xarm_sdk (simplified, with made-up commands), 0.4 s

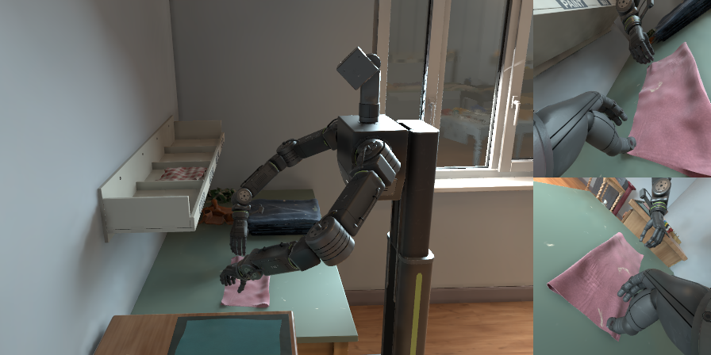R 477 -154 47, 0 0 -100, 11 99 0, 36, tips 13 15 105, 18 64 105, 3 64 105, -11 64 103, -23 66 92. L 497 134 63, 16 -22 -96, -54 80 -27, 28, tips 13 -19 104, 18 -60 105, 4 -61 105, -11 -62 102, -23 -63 92. Base. Camera 425 1480 867, -3 -95 -31, -100 3 -2
right.set_servo_cartesian([477.2, -153.7, 46.8, 180.0, -0.1, 173.8])
right.set_gripper_position(379)
right.move_thumb(12.6, 15.1, 104.5)
right.move_index(18.0, 63.7, 104.9)
right.move_middle(3.4, 63.5, 105.2)
right.move_ring(-10.9, 63.6, 102.6)
right.move_little(-22.9, 65.6, 91.7)
left.set_servo_cartesian([496.6, 133.8, 63.2, -164.4, 0.3, -145.9])
left.set_gripper_position(300)
left.move_thumb(12.8, -19.5, 104.2)
left.move_index(17.7, -60.4, 105.1)
left.move_middle(3.5, -60.7, 105.1)
left.move_ring(-10.6, -61.5, 102.4)
left.move_little(-23.5, -63.1, 91.8)
base.move(0.0, 0.0, 0.0)

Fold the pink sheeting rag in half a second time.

right.set_servo_cartesian([482.8, -152.6, 46.6, 180.0, 0.0, 173.8])
right.set_gripper_position(382)
right.move_thumb(12.0, 15.2, 104.5)
right.move_little(-22.9, 65.7, 91.7)
left.set_servo_cartesian([455.3, 73.8, 71.0, -168.7, 0.1, -138.8])
left.set_gripper_position(318)
left.move_thumb(12.8, -18.0, 104.5)
left.move_index(17.7, -60.9, 105.2)
left.move_middle(3.5, -59.8, 104.7)
left.move_ring(-10.6, -61.4, 102.4)
left.move_little(-23.4, -63.1, 91.8)
base.move(0.1, 0.0, 0.0)
